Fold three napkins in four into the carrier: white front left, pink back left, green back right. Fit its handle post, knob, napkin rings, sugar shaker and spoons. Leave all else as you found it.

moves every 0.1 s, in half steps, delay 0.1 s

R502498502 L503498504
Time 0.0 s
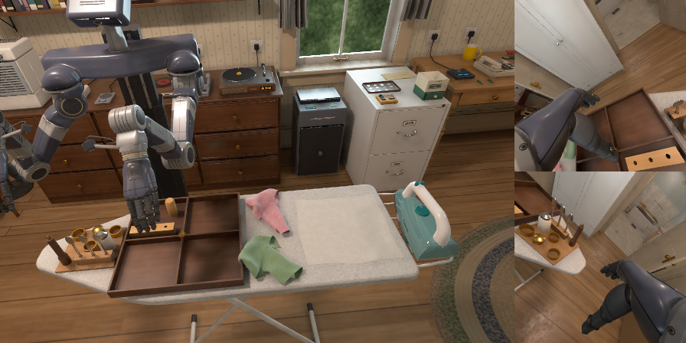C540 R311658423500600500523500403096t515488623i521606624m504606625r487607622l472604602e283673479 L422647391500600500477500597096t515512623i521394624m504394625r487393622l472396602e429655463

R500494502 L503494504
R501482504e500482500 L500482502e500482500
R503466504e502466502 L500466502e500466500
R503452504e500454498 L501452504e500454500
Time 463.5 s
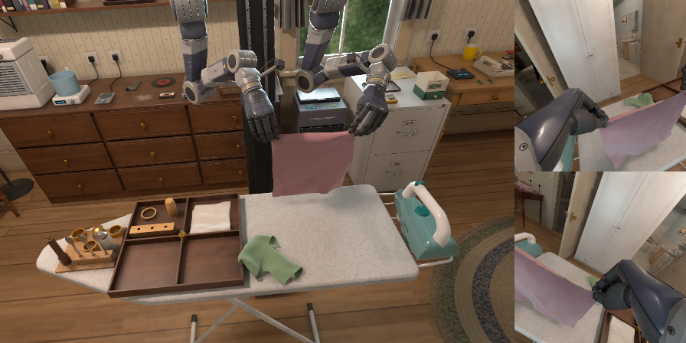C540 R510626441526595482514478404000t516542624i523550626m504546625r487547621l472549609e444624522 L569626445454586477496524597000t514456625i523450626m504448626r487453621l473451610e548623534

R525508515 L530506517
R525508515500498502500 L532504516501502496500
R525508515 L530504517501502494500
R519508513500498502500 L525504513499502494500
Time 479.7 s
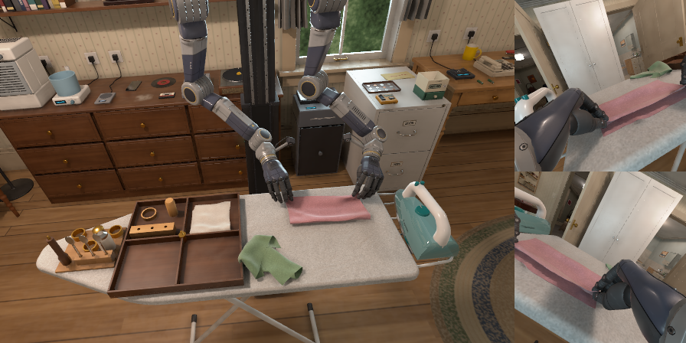C540 R521688440528584454515449415000t516542624i522550626m504546625r487548622l472550609e442624521 L579689443460578452502553585000t513457625i522450626m503448626r487452622l473450610e550624524

Rt499487500i499514500m500515501r500515500l500514500 Lt502514499m501488500r500485500l499483500
Rt499486501i499515500m500513500l501511500 Lt502517499i499485498m501489500l500489500
Rt499492501i499508500r500508500l501505499 Lt500510499i499491499m500494500r500493500l501493500
Rt500497500i500502499 Lt500503500m500498500l501497500
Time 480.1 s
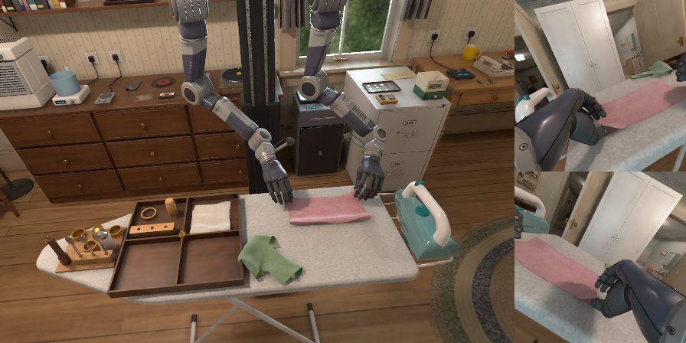C540 R521688440528584454515449415020t515529624i521566626m504564626r487563622l472565610e442624522 L580688443460578452502553585020t515471624i521436625m504435625r487437622l472435610e550624524

Rm500501500 Li500500501r500498500
R498500502498500500500i500499500
Li500501500
hold
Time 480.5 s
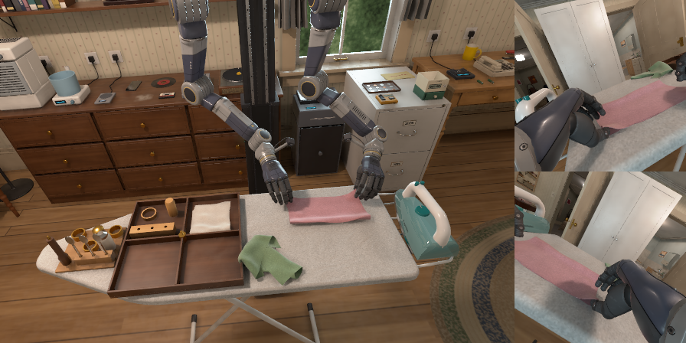C540 R520688440528584454515449416022t515528624i521566625m504566625r487566622l472568609e442624521 L580688442460578452502553585023t515472624i521434626m504434625r487434622l473432610e550624524

hold
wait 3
R496498501 L496498503
hold
R498500502
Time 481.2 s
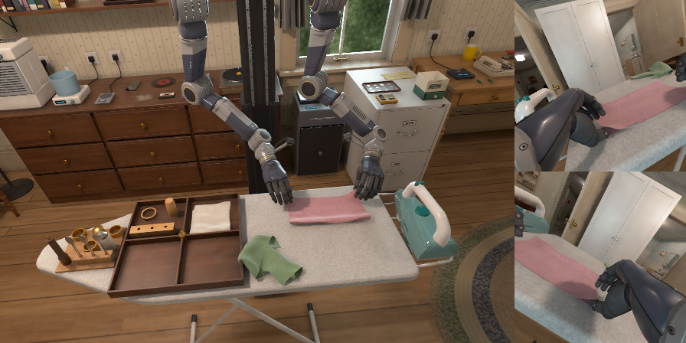C540 R520688440528584454515448416022t515528624i521565625m504566625r487566622l472568609e442624522 L580688443460578452502553585022t515472624i521435625m504434625r487434622l473432610e550624524

hold
hold
R497498507 L502498508
R494496513 L503498514
R492494522 L502494522
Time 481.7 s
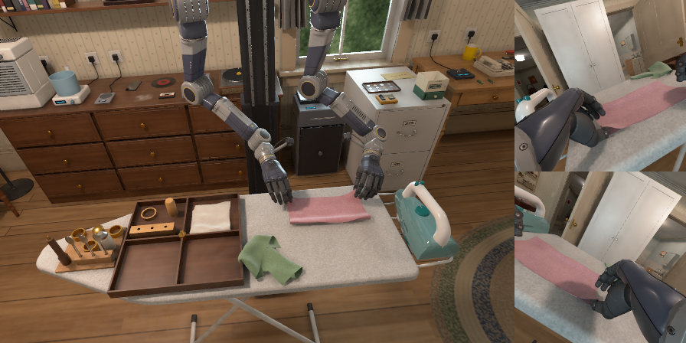C540 R520688440528584454515449416022t515528624i521565625m504566625r487566622l472568609e442623522 L580688443460578452502553585022t515472624i521435625m504434625r487434622l473432610e549624524

R491492524 L503490526
R491486524 L505488526
R492482520 L506482521
R493478514 L503478516
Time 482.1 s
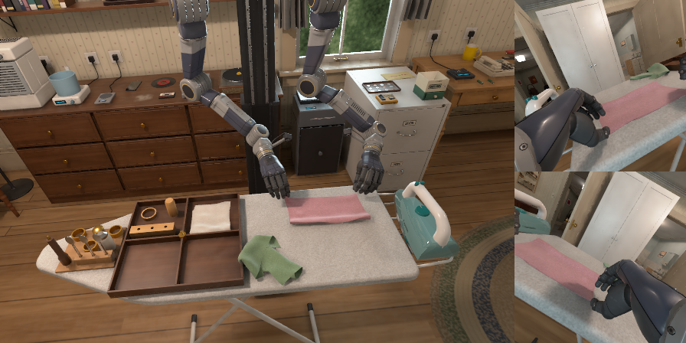C540 R518686445528584454515448416022t515528624i521565625m504566625r487566622l472568609e440622527 L581686448460578452502553585022t515472624i521435625m504434625r487434622l473432610e549624527

R493476507 L500476508
R493474504 L496474503
R492474502 L494474501
R494478501 L492476502
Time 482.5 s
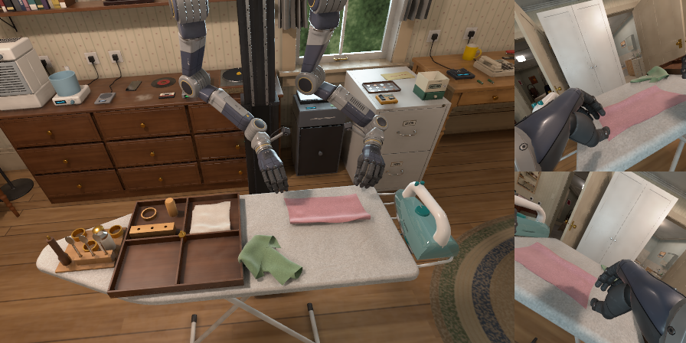C540 R517681446528584454515449416022t515528624i521565625m504566625r487566622l472568609e438621532 L581680450460578452502553585022t515472624i521435625m504434625r487434622l473432610e548623532

R496484501 L492482502
R498490500 L496490501
hold
hold
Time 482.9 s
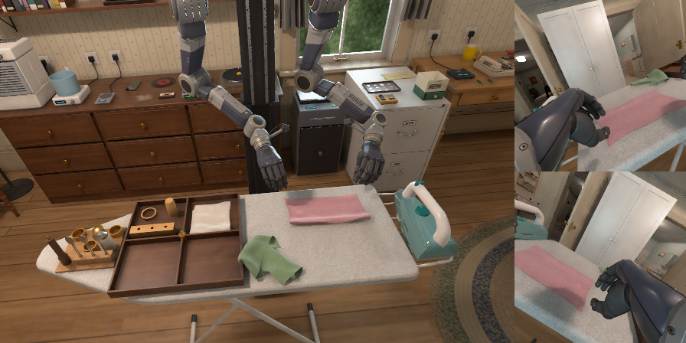C540 R516678446528584454515448416022t515528624i521565625m504566625r487566622l472568609e438620534 L580677450460578452502553585022t515472624i521435625m504434625r487434622l473432610e547623535

hold
hold
R492496500503500495500t500496500i500505500m500504500r500504500l500505500 L491496496504498497500t500505500i500495500m500496500r500496500l500495500
R483492495507498493500t500487500i500513500m500513500r500511500l501512500 L480490490507498493500t500507500i500493500m500493500r500493500l500493500
R472490491510498490500t500479500i500521500m500519500r501515501l499520500 L468486482510496490500m500494500
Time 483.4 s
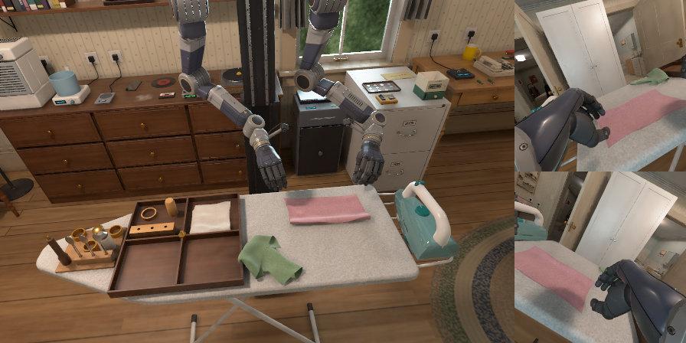C540 R515677446530584455514450415026t515526624i521568625m504567625r487568622l472570609e438620534 L579677449461579453502551586026t515474624i521433625m504432625r487432622l473430610e547622536

R465486487513498485500t500476500i500523500m500522500r501520501l499522498e504488532 L459484478514494487500
R462486485515498483500m500516500r500516500l500515497e511488533 L454484474514494487500
R462488485513498483500r500512499e509490527 L454484474514494487500
R467488486513498485500m500504500l501502499e484496503 L458486474514494487500
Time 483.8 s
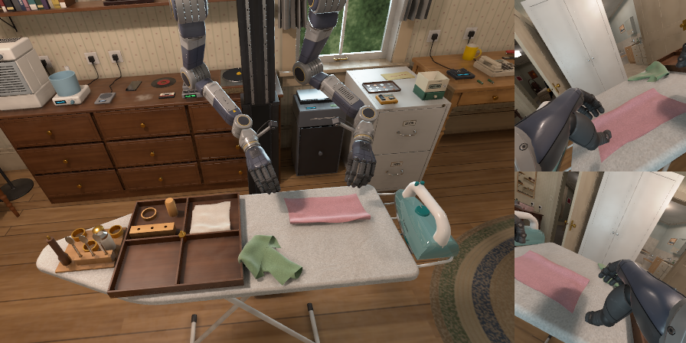C540 R508675443539585465511457410075t515502624i521592626m504591626r488590622l472594607e438617541 L571674444471587461503542591036t515478624i521428625m504428625r487427622l473426610e547619545

R471488487511498486500e453500479 L460490475512494487500
R473488485511498486500e436500464 L460492475512494487500
R470490483513498485500e432498456 L456492474514494487500
R470490483515498485500e429494451 L453494470512494487500
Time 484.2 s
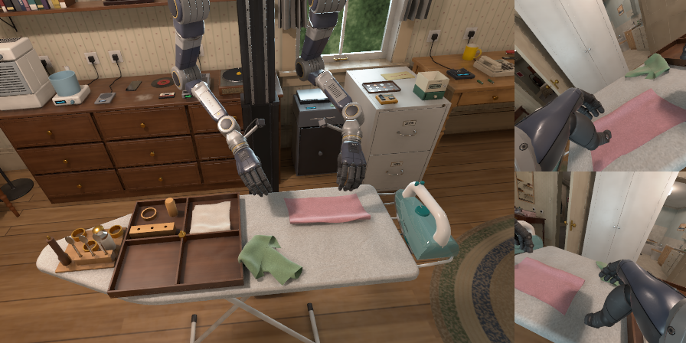C540 R502672440549583473508465407078t515500624i521593626m504593626r488593622l472595607e430617538 L562672438481593469502532595036t515479624i521428625m504428625r487427622l473426610e549618549

R468492484515498483500 L453496470512494487500
R470492483513498483500 L453498470512494487500
R474494483513498485500 L454500472512494487500
R476494482515498483500 L452502473512494487500
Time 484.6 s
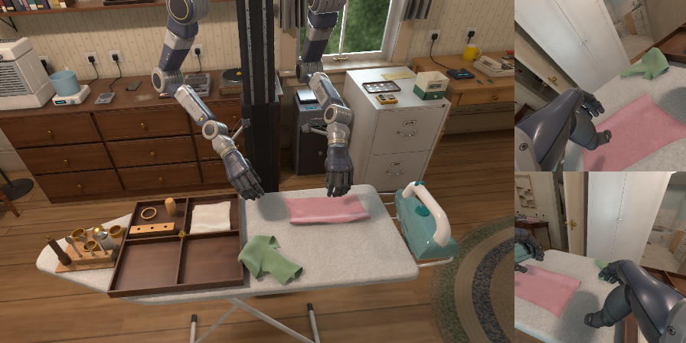C540 R496670436560579483506475404078t515500624i521593626m504593626r488594622l472595607e415614527 L552672431491597477501523597036t515479624i521428625m504428625r487427622l473426610e548620545

R476494482513498483500 L454502472512494487500
R476496484513498485500 L454504472512494489500
R478496484513496485500 L454506472512494489500
R478496484513496483500 L453506470512494489500
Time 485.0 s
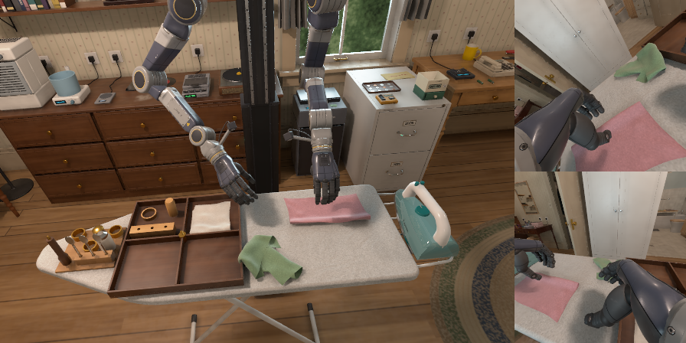C540 R491669433569572493506485401078t515500624i521593626m504593626r488594622l472595607e404609514 L541673425500599486498514599036t515479624i521428625m504428625r487427622l473426610e550622537

R478496482513498483500 L451506471512496489500
R480496482513498485500 L450508473512496487500
R482496483513498485500 L450510473512494489500
R485498487511498486500 L457510476509494492500
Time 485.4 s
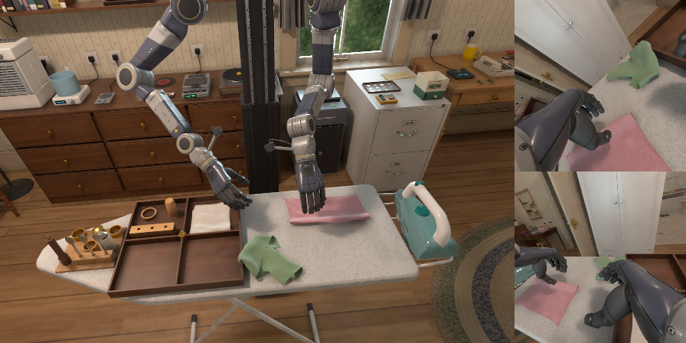C540 R487668428577563502507495400078t515500624i521593626m504593626r488594622l472595607e396602502 L531675418510599496495504600036t515479624i521428625m504428625r487427622l473426610e557625521

R490498490510498488500 L468508482507496493500
R495498493 L480504492
L494500499502500500500
R503498504500500500500 L501500504
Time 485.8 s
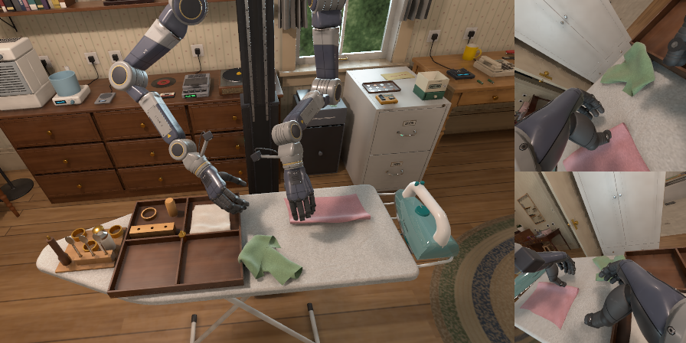C540 R485668426582557507508500400078t515500624i521593626m504593626r488594622l472595607e394598495 L525677414514599501492500600036t515479624i521428625m504428625r487427622l473426610e559624507

hold
hold
R500500502
hold
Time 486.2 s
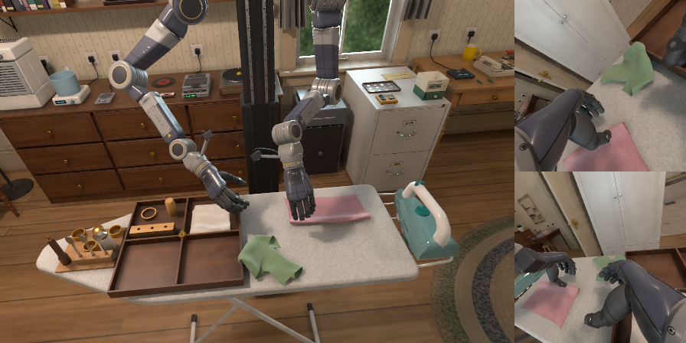C540 R485668426582557507508500400078t515500624i521593626m504593626r488594622l472595607e394598495 L525677415514599501493500600036t515479624i521428625m504428625r487427622l473426610e559624507

R502500502 L502500500
hold
hold
L503500504
L501504506
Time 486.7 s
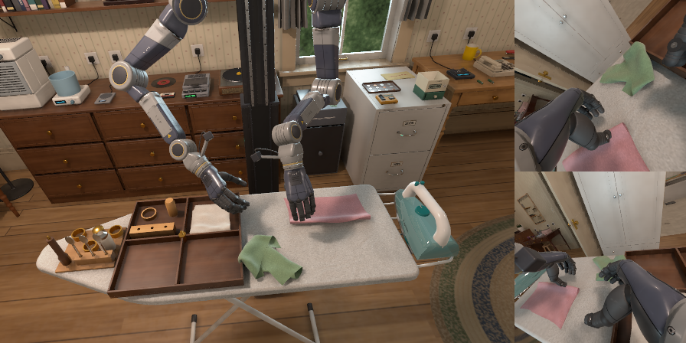C540 R485668426582557507508500400078t515500624i521593626m504593626r488594622l472595607e394598495 L525677414514599501493500600036t515479624i521428625m504428625r487427622l473426610e559624507

L501508506500502500500
L500514508500504500500
L500518510500504500500
L500520510500504500500
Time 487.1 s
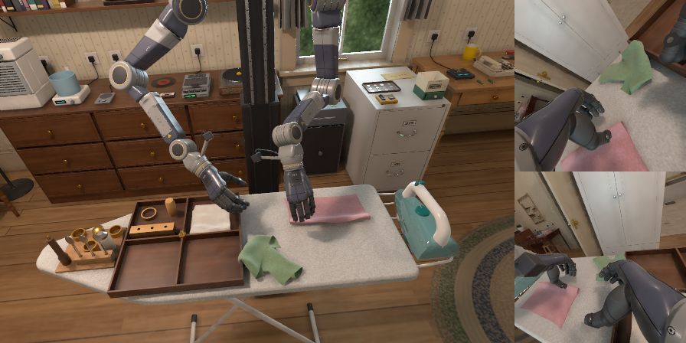C540 R485668426582557507508500400078t515500624i521593626m504593626r488594622l472595607e394598495 L525679415514599501494500600036t515479624i521428625m504428625r487427622l473426610e559624508

L500520508500506500500
L501518506
L501518506500504500500
L501520504
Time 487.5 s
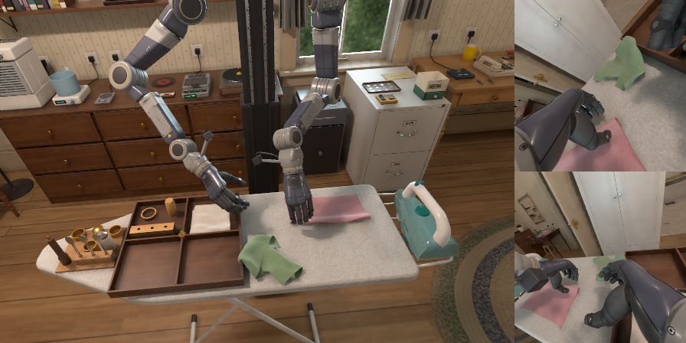C540 R485668426582557507508500400078t515500624i521593626m504593626r488594622l472595607e394598495 L524683417514599501498500600036t515479624i521428625m504428625r487427622l473426610e559624509

L501520504500502502500
L502520502
L502520502500500500500
L502516502
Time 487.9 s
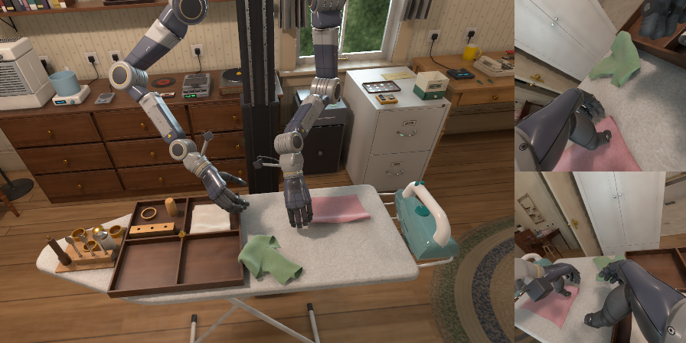C540 R485668426582557507508500400078t515500624i521593626m504593626r488594622l472595607e394598495 L524688417514599501499499600036t515479624i521428625m504428625r487427622l473426610e559624509

L500510502
L500504502
hold
hold
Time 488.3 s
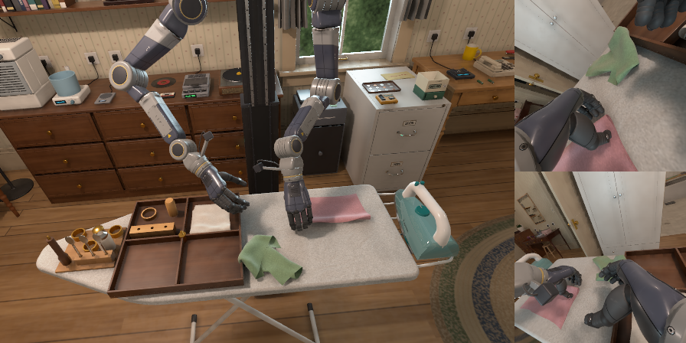C540 R485668426582557507508500400078t515500624i521593626m504593626r488594622l472595607e394598495 L525691417514599501499499600036t515479624i521428625m504428625r487427622l473426610e559624509

hold
hold
L501498504
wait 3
Lt500494500i500505500m500505500r500506500l500504500
hold
Lm500505500r500506500
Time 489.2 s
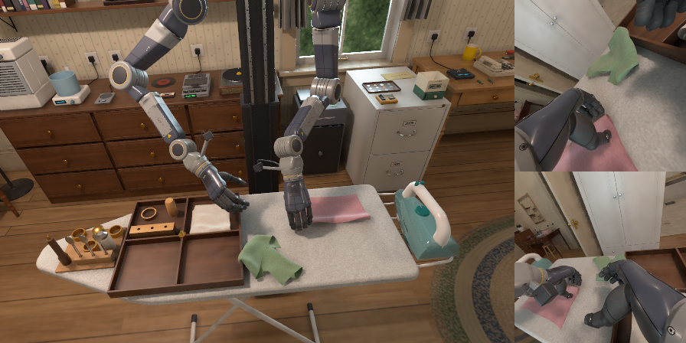C540 R485668426582557507508500400078t515500624i521593626m504593626r488594622l472595607e394598495 L524691417514599501499499600034t515478624i521429625m504428625r487428622l473426610e559624509

Lt500495500i500505500m500505500r500506500l500505500
Lt500496500m500505500r500506500
Lt500496500i500505500m500505500r500506500l500505500
Lt500496500i500505500m500505500r500506500l500506500
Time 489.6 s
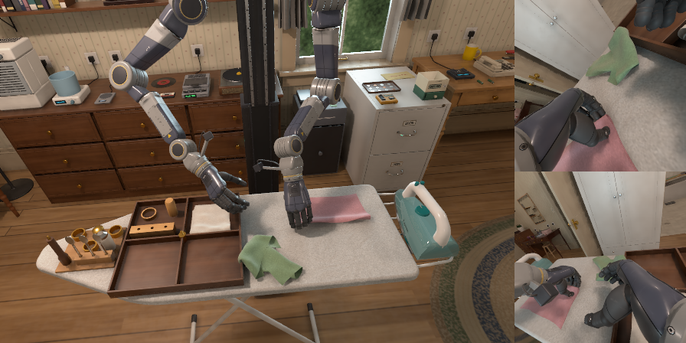C540 R485668426582557507508500400078t515500624i521593626m504593626r488594622l472595607e394598495 L524691417514599501499499600020t515471624i521435625m504435625r487436622l473432610e559624509

Lt500496500i500505500m500505500r500506500l500506500
L502500502t500496500i500505500m500505500r500506500l500506500
Lt499496500i500505500m500505500r500506499l500506500
Lt499495500i500505500m500505500r500506499l500506500
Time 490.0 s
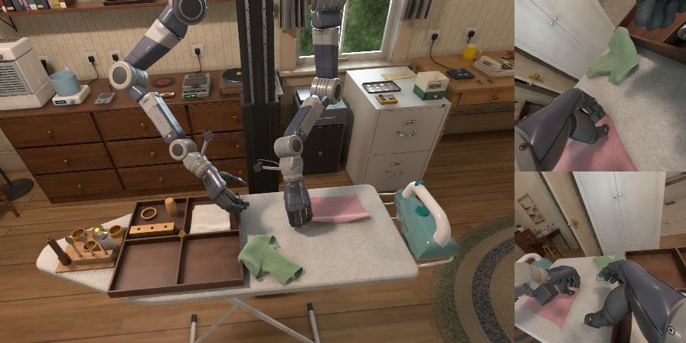C540 R485668426582557507508500400078t515500624i521593626m504593626r488594622l472595607e394598495 L524691417514599501499499600010t516466624i521441625m504441625r487444622l473439610e559624509

Lt500495500i500505500m500505500r500506500l500506499
Lt500495500i500506500m500505500r500505500l500506499
Lt500495500i500506500m500505500r500504500l500506500
Lt500494500i500506499m500506500
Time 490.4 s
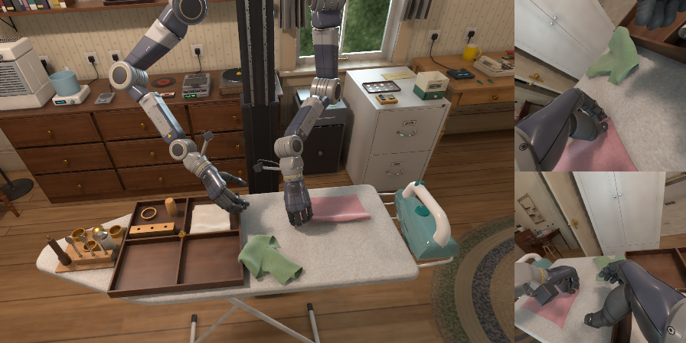C540 R485668426582557507508500400078t515500624i521593626m504593626r488594622l472595607e394598495 L525691417514599501499499600000t515461625i521446626m504447626r487450622l472446609e559624509

Lt500493499i500506498l500503500
Lt501493498m500502499
Lt502486495i499509497m500504497
Lt502480492i499513495m501506496
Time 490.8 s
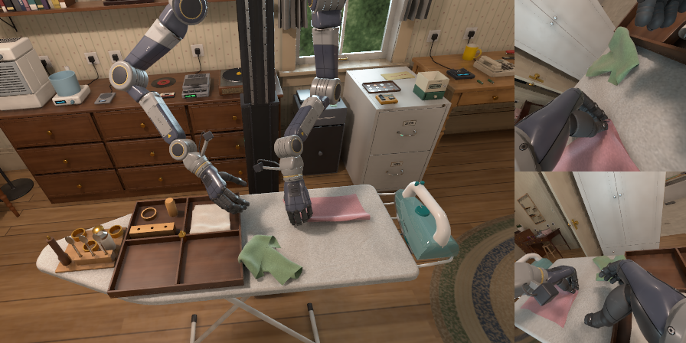C540 R485668426582557507508500400078t515500624i521593626m504593626r488594622l472595607e394598495 L525691417514599501499499600000t514461626i521448626m504450627r487453622l472451609e559624509

Lt502478492i498513495
hold
hold
Li499513495
